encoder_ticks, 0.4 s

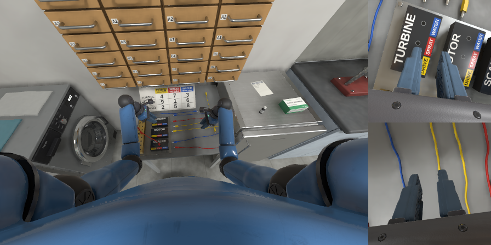R joints 3 12 97 27 -112 92, 493 -146 69, -5 42 -91, 100 8 -2, 24. L joints 8 17 96 30 -111 103, 533 177 100, 4 -46 -89, -99 -16 4, 24. Torso joints 624. Base. Camera 98 -5 794, 50 -2 -86, -4 -100 0
2083,2187,3153,2350,777,3099,24,2144,2239,3135,2388,784,3219,24,624,0,0,2048

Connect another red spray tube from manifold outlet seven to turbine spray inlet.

2079,2185,3158,2348,776,3103,24,2148,2237,3137,2391,783,3215,24,624,17,-42,2078
